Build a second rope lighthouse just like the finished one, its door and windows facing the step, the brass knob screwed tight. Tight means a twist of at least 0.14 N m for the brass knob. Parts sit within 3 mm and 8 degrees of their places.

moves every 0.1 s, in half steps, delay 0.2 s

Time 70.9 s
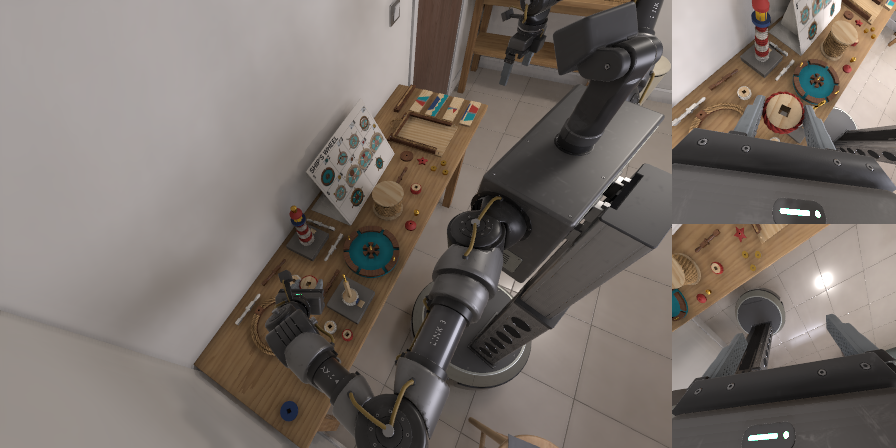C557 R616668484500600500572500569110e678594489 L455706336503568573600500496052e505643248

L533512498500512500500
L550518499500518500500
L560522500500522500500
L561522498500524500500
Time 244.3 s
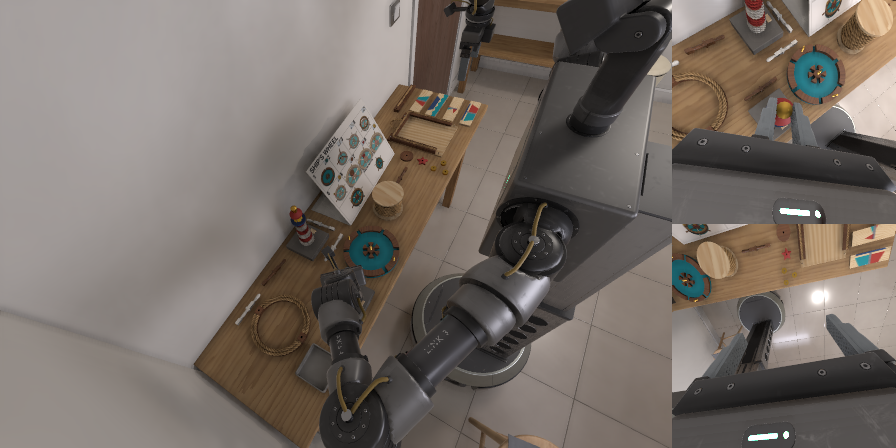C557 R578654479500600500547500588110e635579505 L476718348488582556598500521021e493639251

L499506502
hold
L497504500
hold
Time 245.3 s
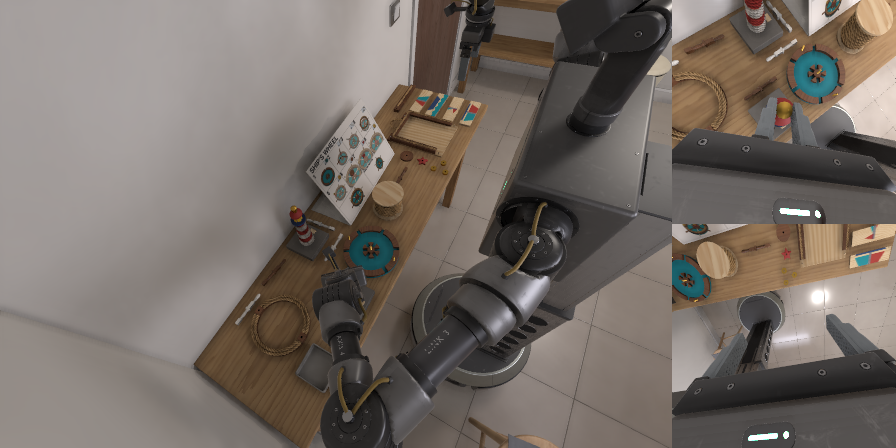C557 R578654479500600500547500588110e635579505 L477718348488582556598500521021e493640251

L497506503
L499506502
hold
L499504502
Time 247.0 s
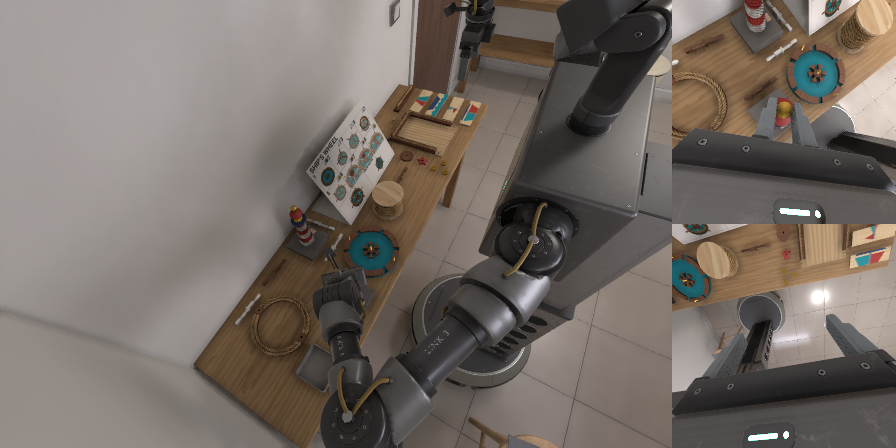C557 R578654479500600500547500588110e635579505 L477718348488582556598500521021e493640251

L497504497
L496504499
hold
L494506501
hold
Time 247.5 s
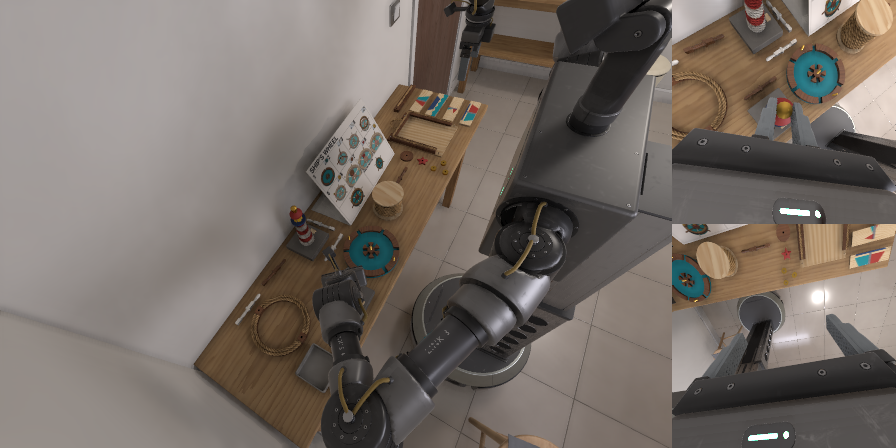C557 R578654479500600500547500588110e635579505 L477718348488582556598500521021e494640251

hold
L495504503
hold
L496506505
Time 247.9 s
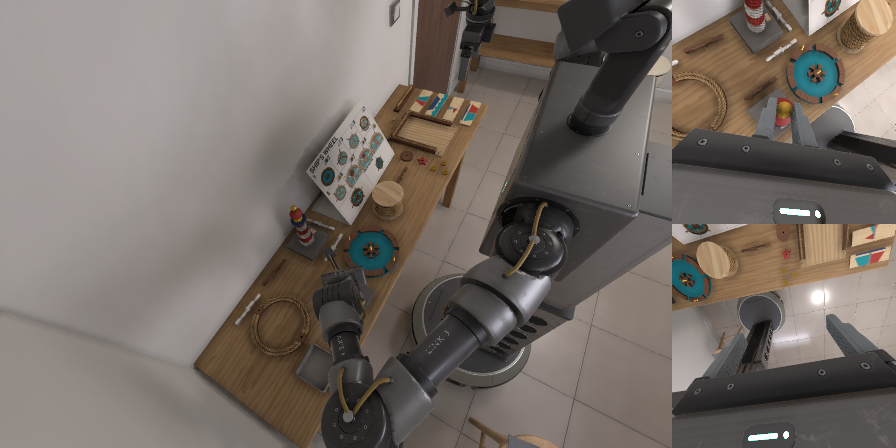C557 R578654479500600500547500588110e635579505 L477718348488582556598500521021e493640251

L500506503
L502504504
hold
L502504504
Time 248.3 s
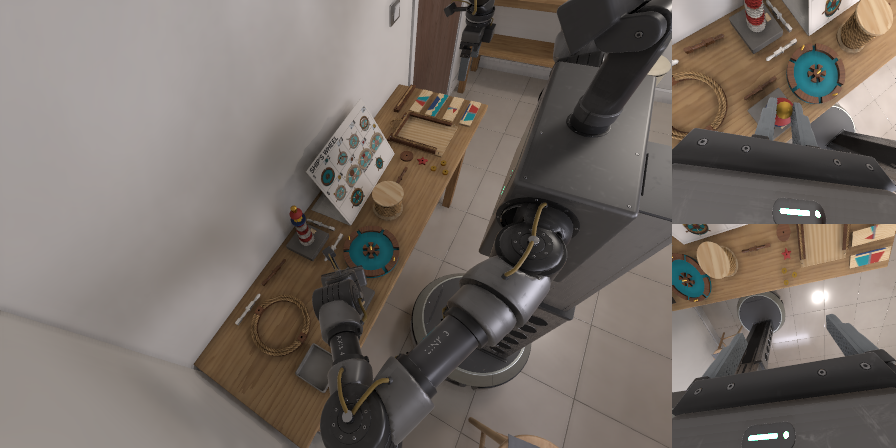C557 R578654479500600500547500588110e635579505 L477718348488582556598500521021e493640251

L503504503
L504504501
hold
L506504499
L504504498
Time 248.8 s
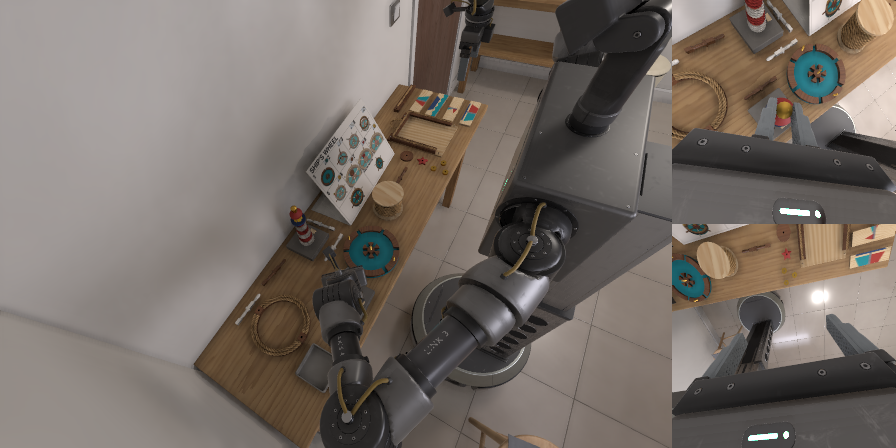C557 R578654479500600500547500588110e635579505 L477718348488582556598500521021e493640251

L504504495
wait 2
L499506494
L499506492
L498506493
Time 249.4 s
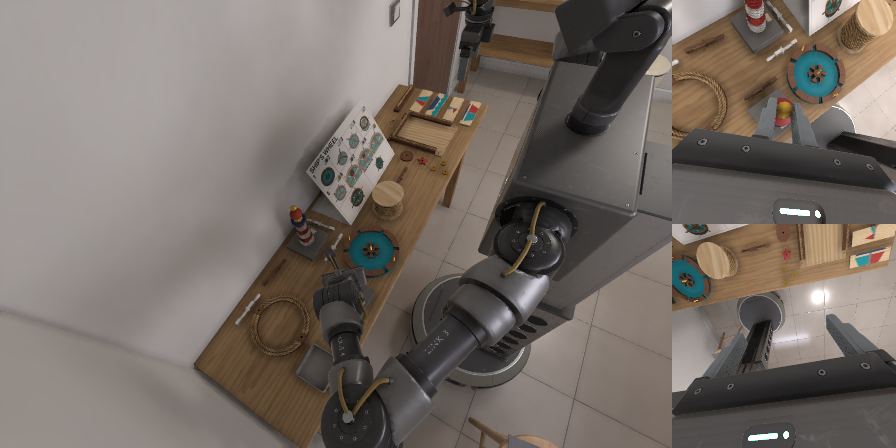C557 R578654479500600500547500588110e635579505 L477718348488582556598500521021e494640251

hold
L497506495
L494506495
L493506497
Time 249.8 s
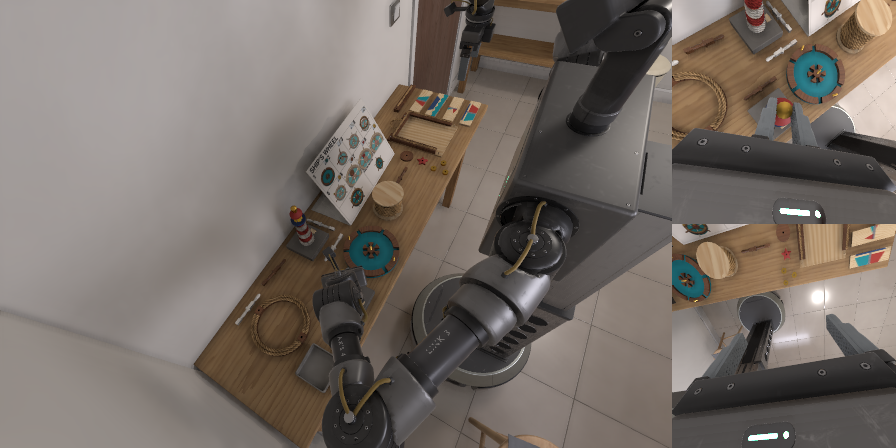C557 R578654479500600500547500588110e635579505 L477718348488582556598500521021e494640250

hold
L493506499
L493506502
L492506504
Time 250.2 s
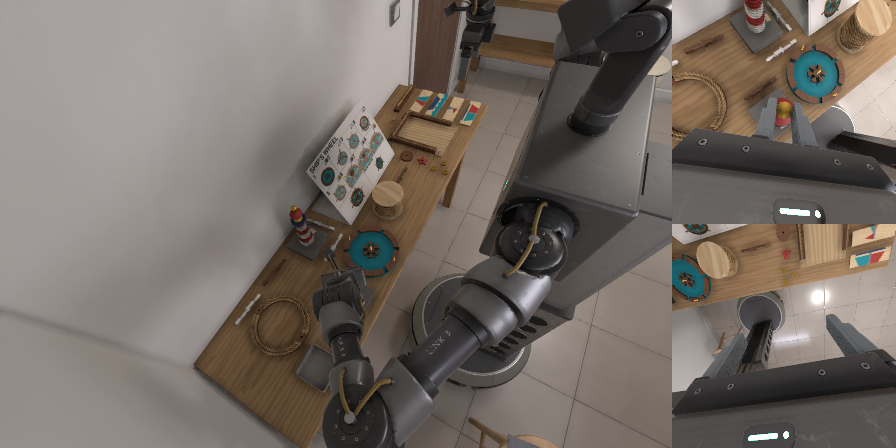C557 R578654479500600500547500588110e635579505 L477718348488582556598500521021e494640250

hold
L495506503
L499504504
hold
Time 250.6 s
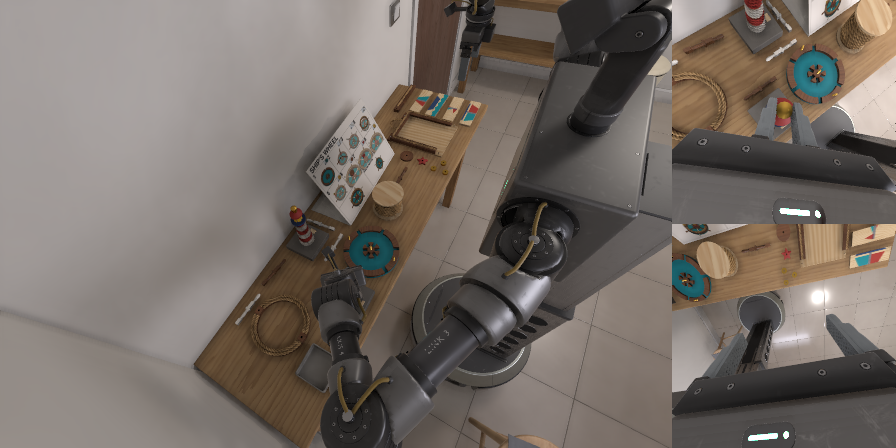C557 R578654479500600500547500588110e635579505 L477718348489582556598500521021e493640251

L499504507
L502504507
L504504508
L505504507
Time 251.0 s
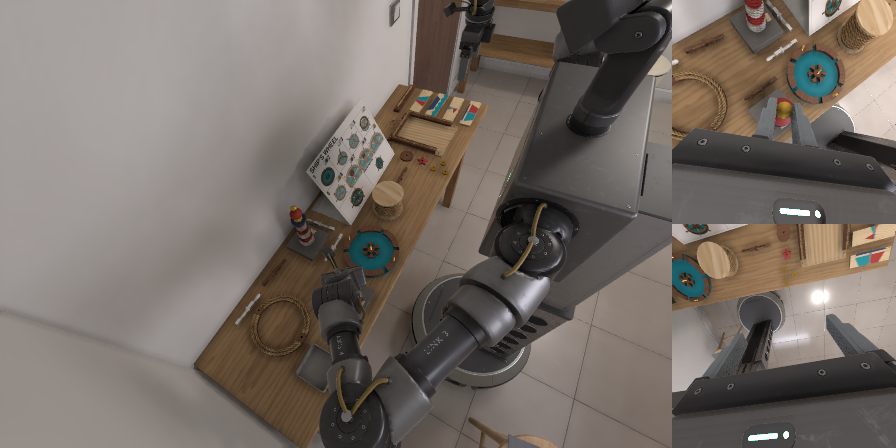C557 R578654479500600500547500588110e635579505 L477718348488582556598500521021e493640251

hold
L503504503
L504506501
L504504498
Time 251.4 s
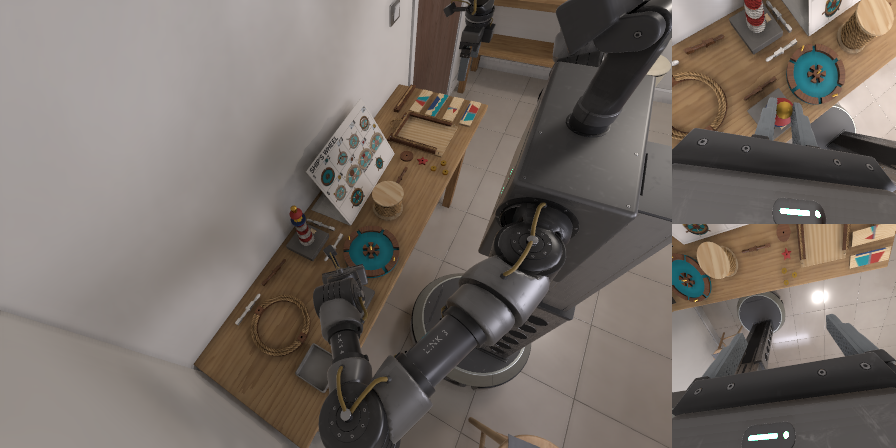C557 R578654479500600500547500588110e635579505 L477718348487582555598501521021e493640252

L507504498
L508504496
L509504495
hold
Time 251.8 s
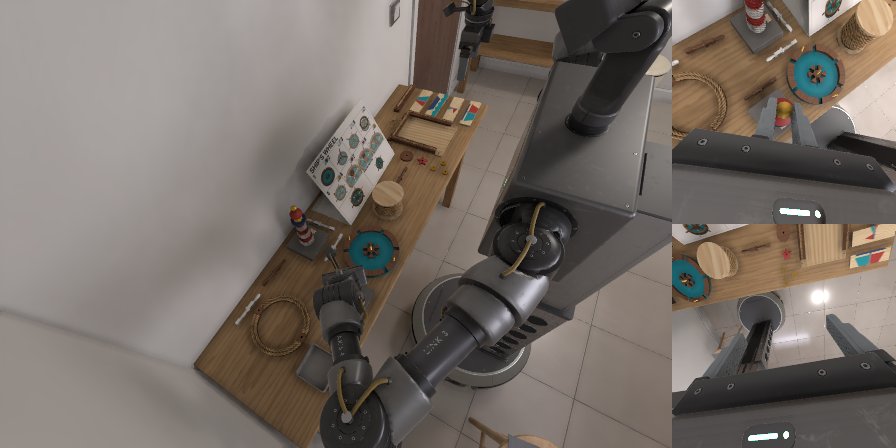C557 R578654479500600500547500588110e635579505 L477718348487582556598501521021e494640251

L507506495
L507506495
L505506494
L503506493
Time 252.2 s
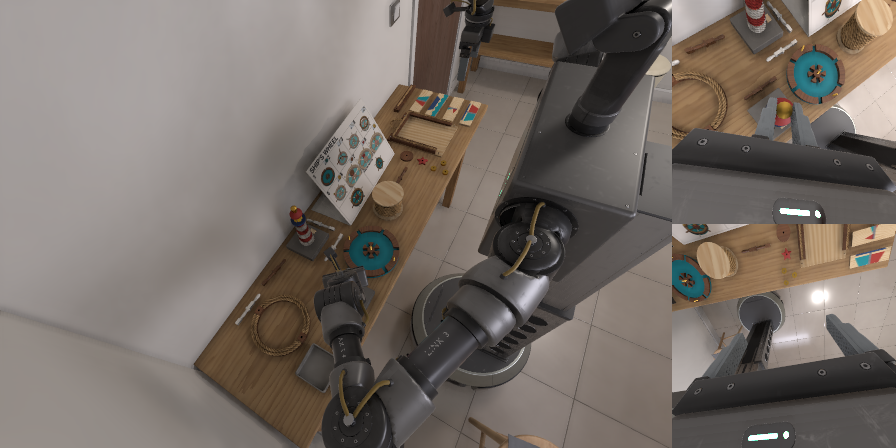C557 R578654479500600500547500588110e635579505 L478718347487582556598501521021e494640250

L501506493
L499506489
L499506489
L498506490
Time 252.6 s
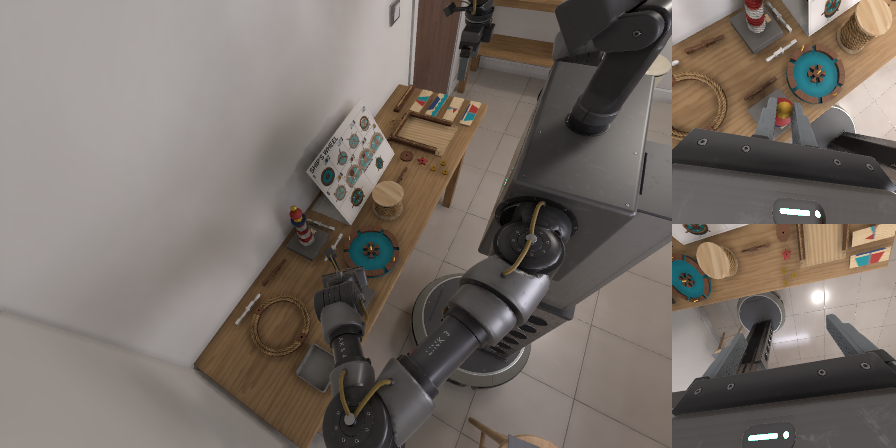C557 R578654479500600500547500588110e635579505 L477718347487582556598501521021e494640250

L496508489
L498506490
L498506493
hold
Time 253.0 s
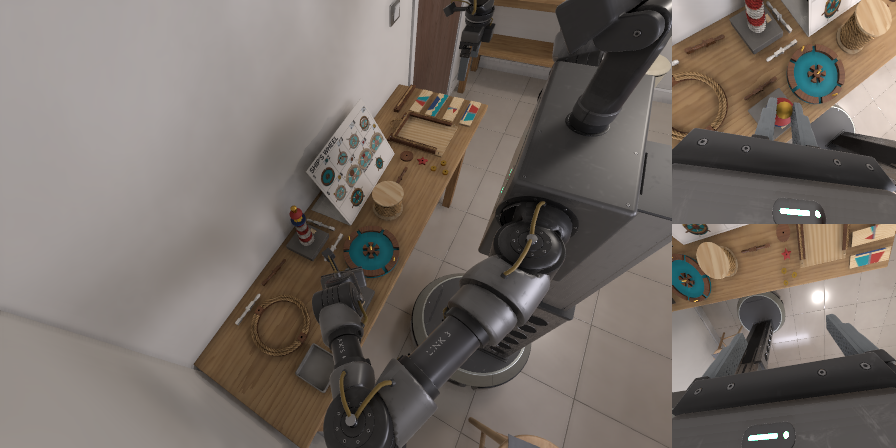C557 R578654479500600500547500588110e635579505 L477718347488581557598500521021e495640250

L497508495
L495506496
L494506498
L493506499
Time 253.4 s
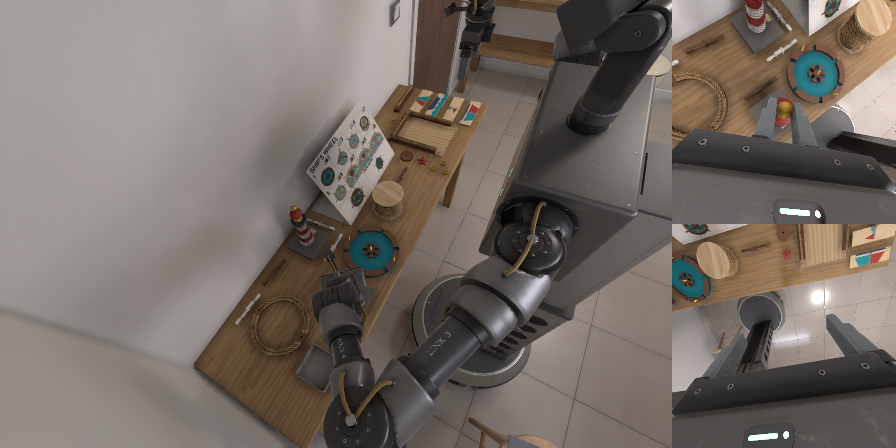C557 R578654479500600500547500588110e635579505 L477718347488582557598500521021e495640250

L490506500
L490506502
L489506504
L490506502
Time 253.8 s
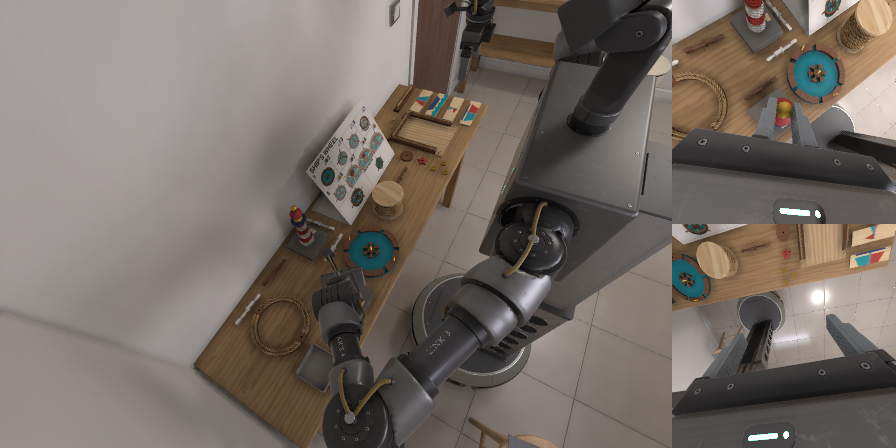C557 R578654479500600500547500588110e635579505 L477718347488582556598500521021e494640251

L492506501
L493506502
L496506502
L497504503
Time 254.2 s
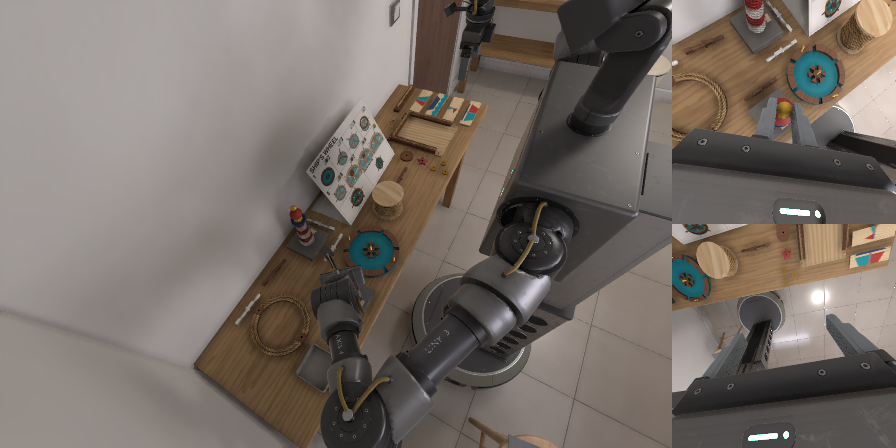C557 R578654479500600500547500588110e635579505 L476718348489582556598499521021e493640251

L498504506
L499504507
L502504507
L504504508
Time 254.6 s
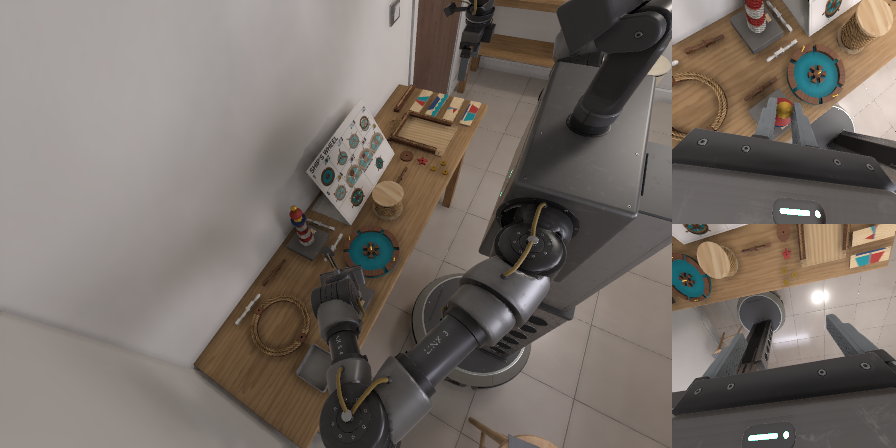C557 R578654479500600500547500588110e635579505 L476718348488582556598500521021e493640251

L504504508
L504504508
L503504505
hold
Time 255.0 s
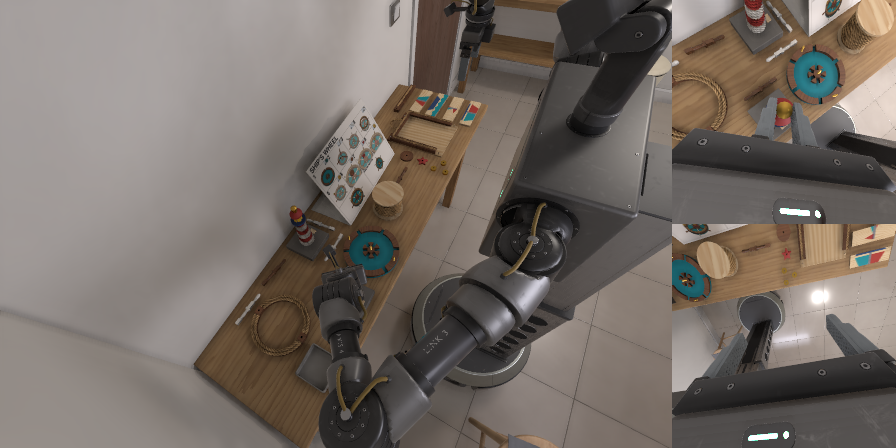C557 R578654479500600500547500588110e635579505 L477718349487582555598501521021e493640252

L503504503
L503504503
L503504500
hold
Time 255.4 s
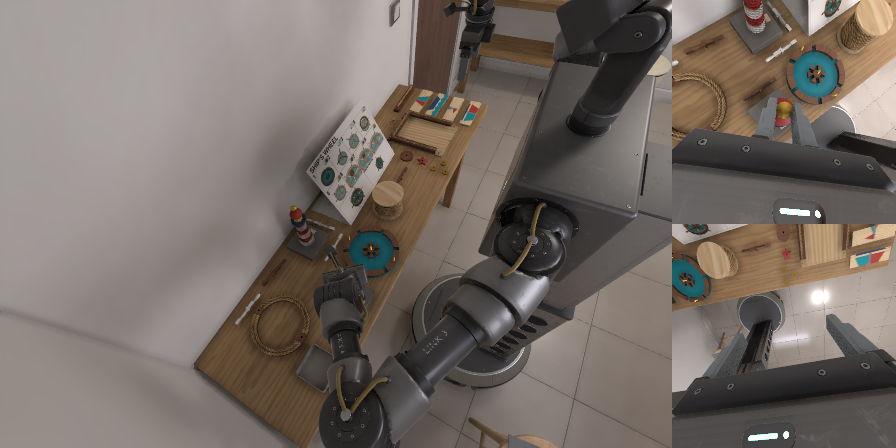C557 R578654479500600500547500588110e635579505 L478718349487582556598501521021e493640252

L506504499
L504504501
L503504500500500497500
L503506500
L504506501498498499500
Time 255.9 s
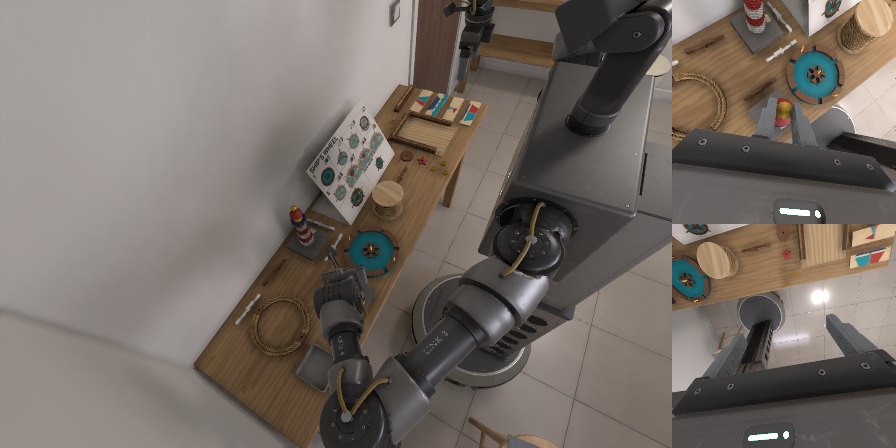C557 R578654479500600500547500588110e635579505 L477718348487582556598500521021e493640251

L504504501498498499500
L503504500
L503504500498500499500
L502504501498498499500
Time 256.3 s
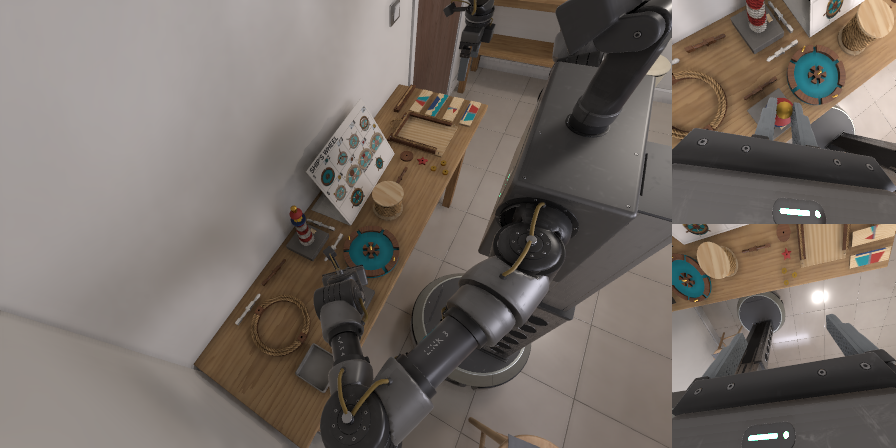C557 R578654479500600500547500588110e635579505 L477718348487582556597500523021e494640251

L502504501
hold
L506506499
hold
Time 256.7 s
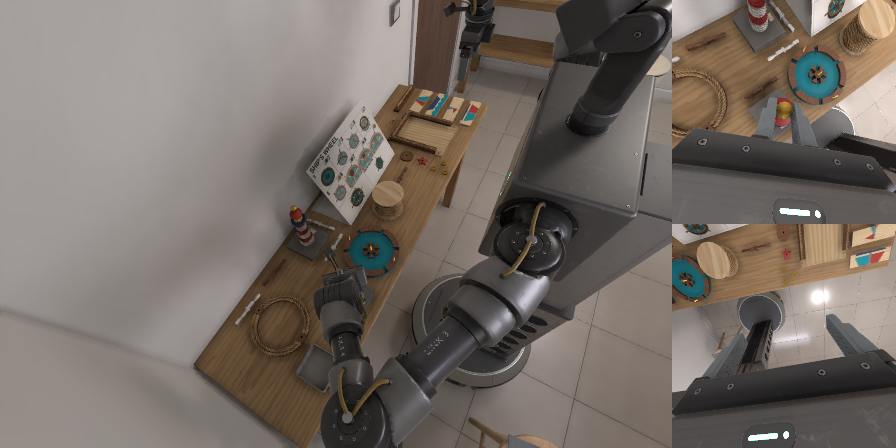C557 R578654479500600500547500588110e635579505 L477718348486582556597500524021e494640251

L508504499
L511504496
L509506495
L509506495
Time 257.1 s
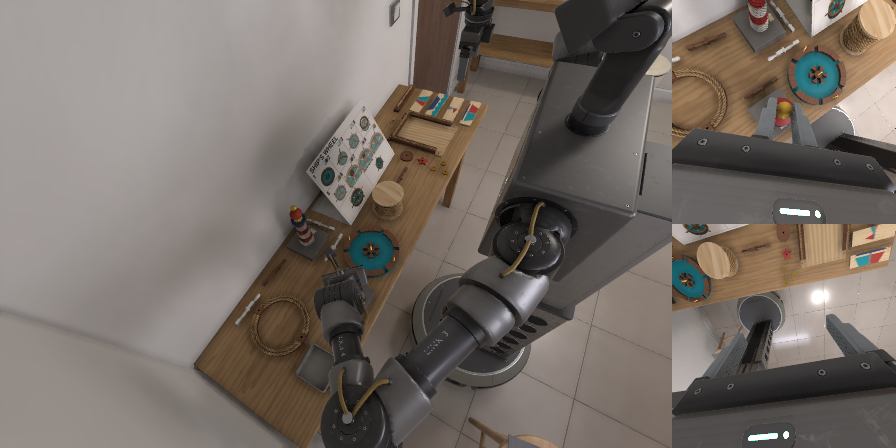C557 R578654479500600500547500588110e635579505 L477718348486582555597500524021e494640251

L508506494
L506506492
L503506493
L502506491
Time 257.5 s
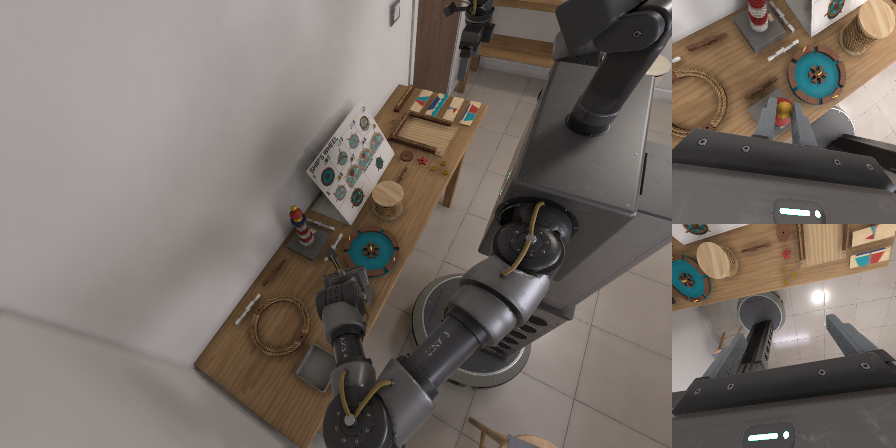C557 R578654479500600500547500588110e635579505 L478718347486582556597501524021e494640250

L499506489
L497506487
L496506489
L496506489
hold
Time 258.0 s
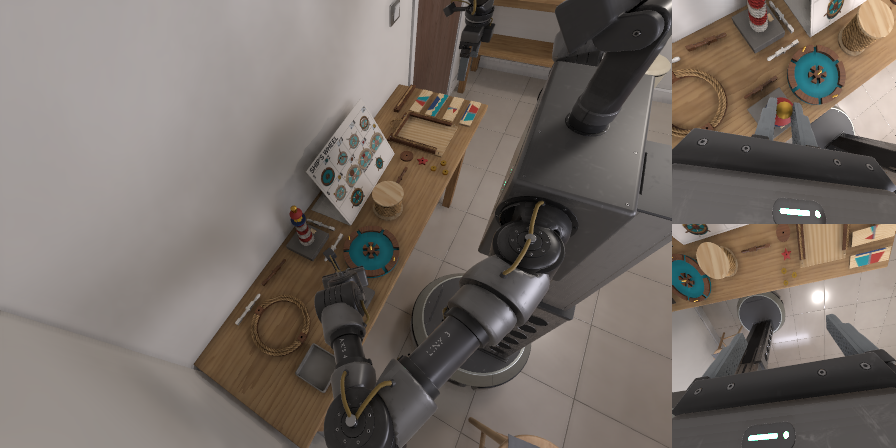C557 R578654480500600500547500588110e635579505 L477718347487582556597500524021e495640249

L498506490
L497506495
hold
hold
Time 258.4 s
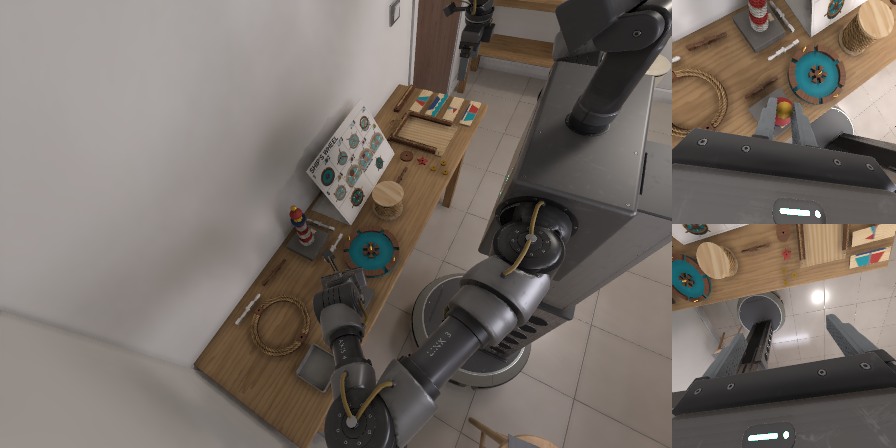C557 R578654480500600500547500588110e635579505 L477718347487582556597499524021e495640249

L495506496
L494506498
L493506499
L492506501
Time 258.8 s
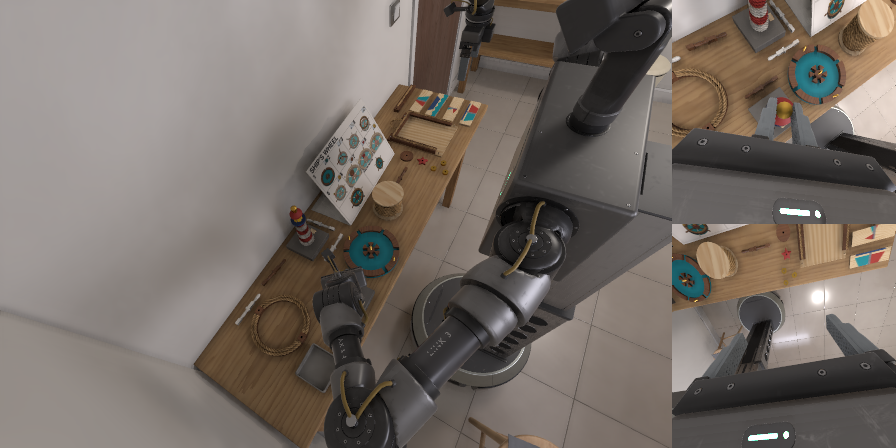C557 R578654479500600500547500588110e635579505 L477718347487582556597499523021e495640250

L490506502
L487506503500498500500
L489506501
L492506501
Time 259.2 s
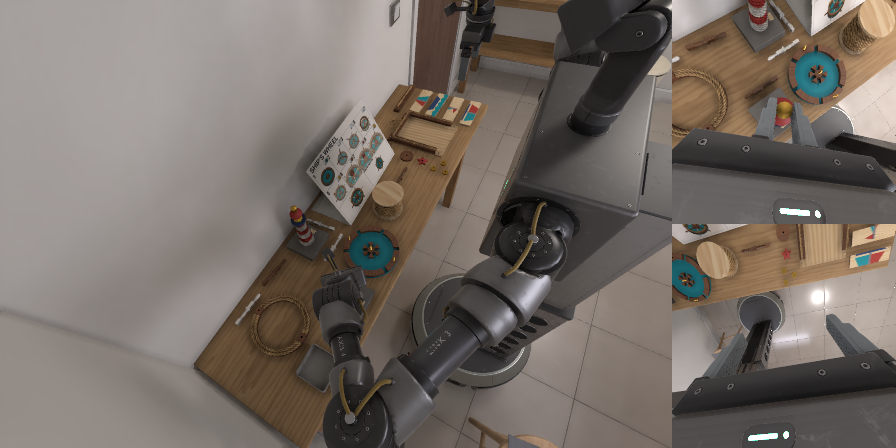C557 R578654479500600500547500588110e635579505 L477718347487582556597499523021e494640251

L494506501
hold
L496506499
hold
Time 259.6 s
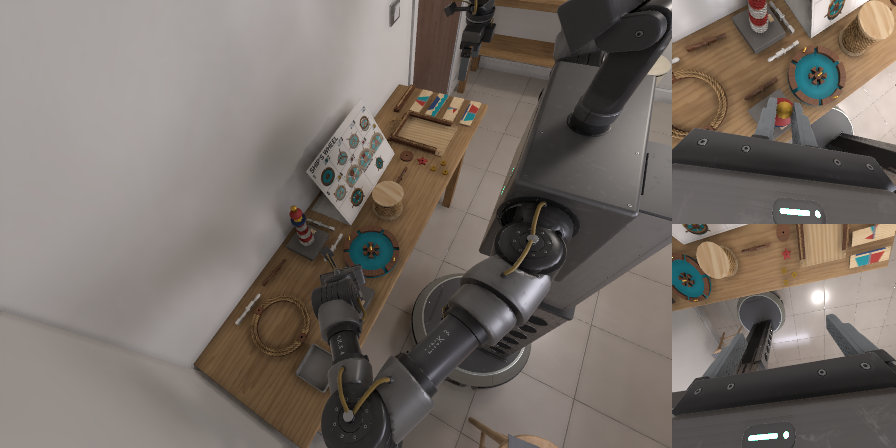C557 R578654479500600500547500588110e635579505 L476718348487582556597499524021e493640251

L496506502
L499504502
L500506503
L500504503
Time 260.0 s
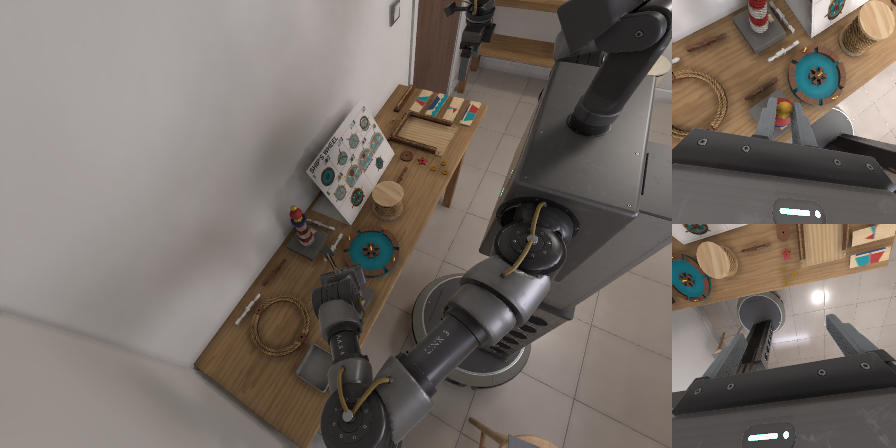C557 R578654479500600500547500588110e635579505 L476718348487582556597499524021e493640251

L502504504
hold
hold
L500504503
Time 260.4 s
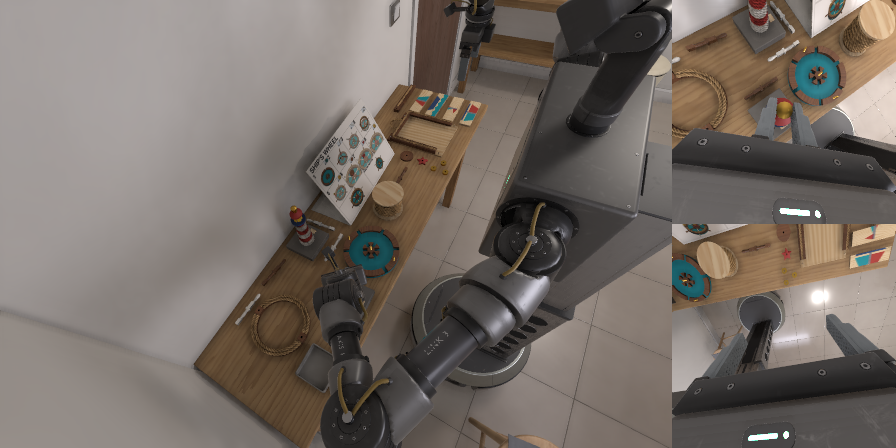C557 R578654479500600500547500588110e635579505 L477718348486582556597500524021e493641251

L499506502
L499504502
L499504502
L499504502500498500500
L499506502
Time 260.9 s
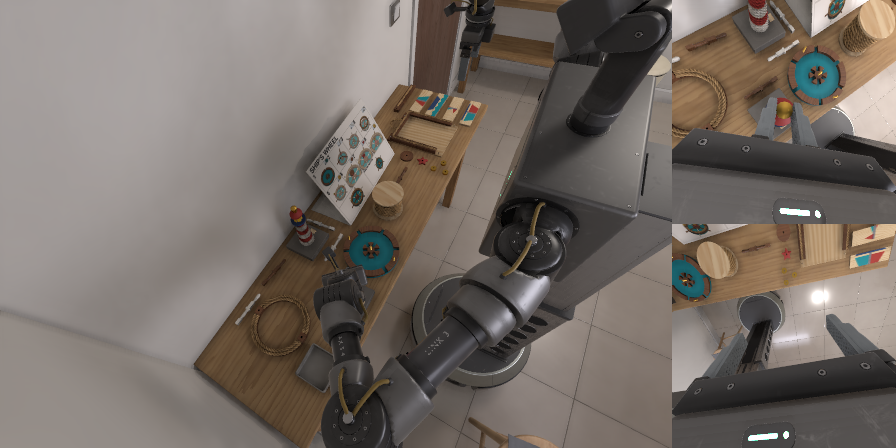C557 R578654479500600500547500588110e635579505 L477718348486582556597500524021e494641251

hold
L499506502
hold
L500504503
L502504504
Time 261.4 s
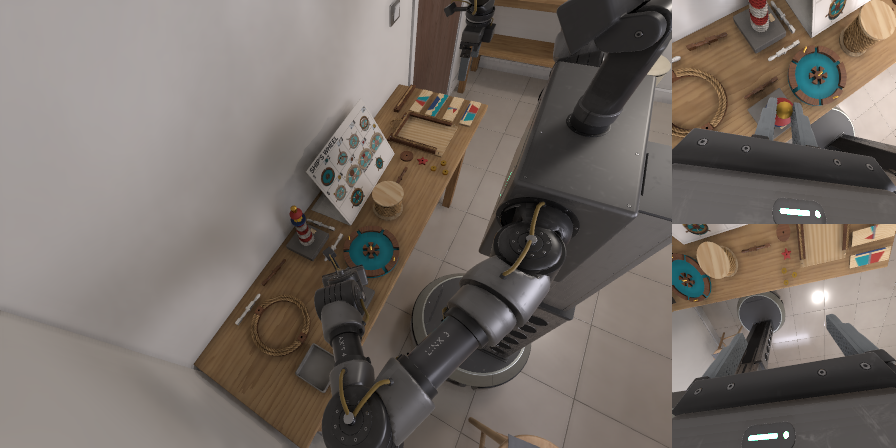C557 R578654479500600500547500588110e635579505 L477718348486582556597500525021e494641251

L500504503
hold
L502506501
L500504500
L499504502
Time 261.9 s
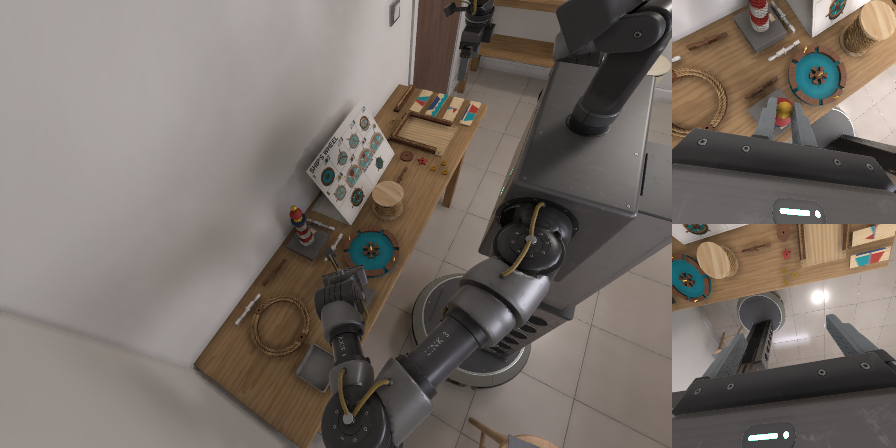C557 R578654479500600500547500588110e635579505 L477718348486582556597500525021e494641251

L499504502498504499500
hold
L499506502498500499500
L497506500500494500500
hold
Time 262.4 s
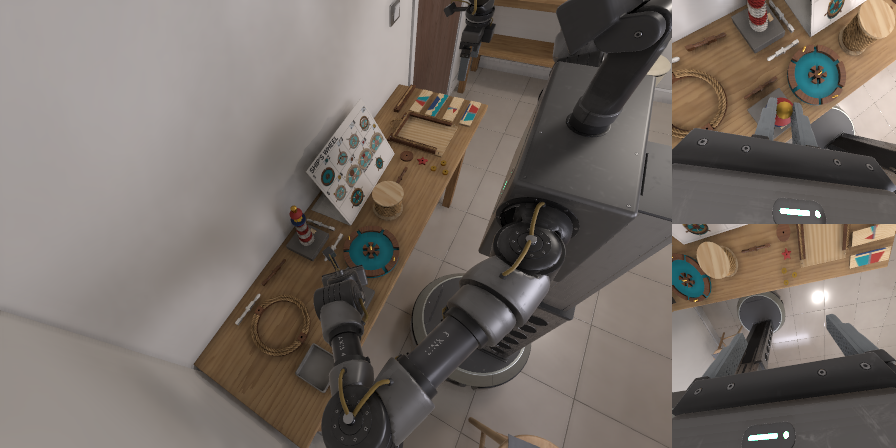C557 R578654479500600500547500588110e635579505 L477718348487582556597500523021e494641251

hold
hold
L497500500
hold
hold
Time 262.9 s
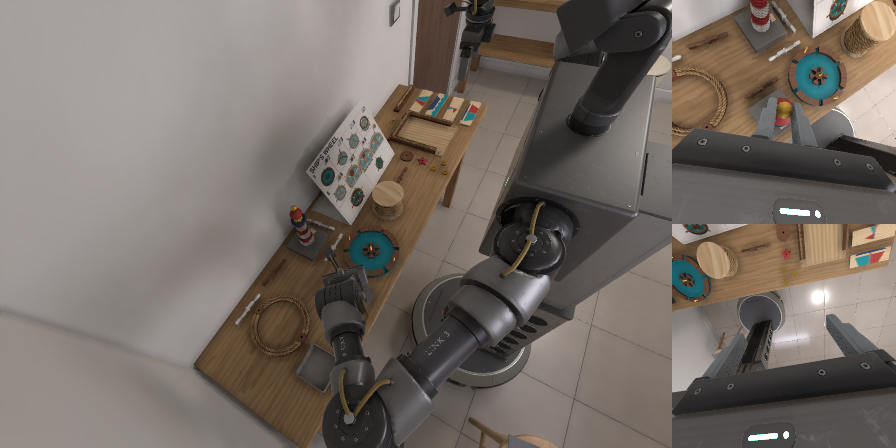C557 R578654479500600500547500588110e635579505 L477718348485582556597500526021e494641251

hold
L500500500
hold
hold
hold
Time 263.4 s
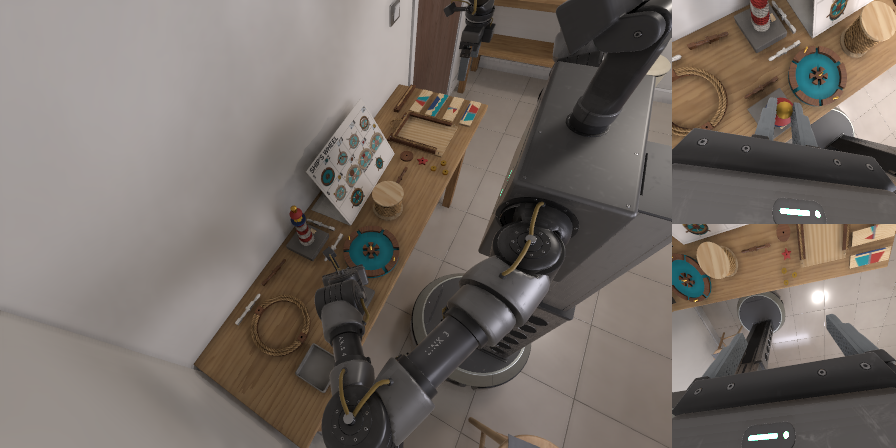C557 R578654479500600500547500588110e635579505 L477718348485582555597500526021e494641251

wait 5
L500502500500500500515
L497504500500502500509
hold
hold
